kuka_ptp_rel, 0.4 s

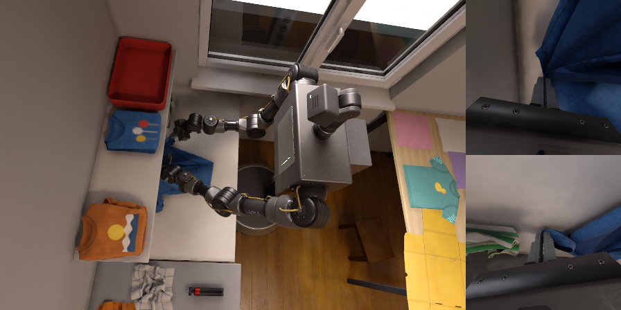R joints 11 -7 2 79 3 -54 151, 602 -207 27, 59 6 -81, -33 93 -17, 4. L joints 37 -7 -43 36 0 -24 -62, 703 0 35, 69 -26 -67, -63 23 -74, 2. Torso joints 846. Base. Camera 443 387 1434, -12 -34 -93, -99 -4 14

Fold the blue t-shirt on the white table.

R: GRIP(30.1)
L: PTP_REL {A1 0.01, A2 0.01, A3 0.01, A4 0.03, A5 -0.05, A6 -0.02, A7 0.01}
L: GRIP(30.2)
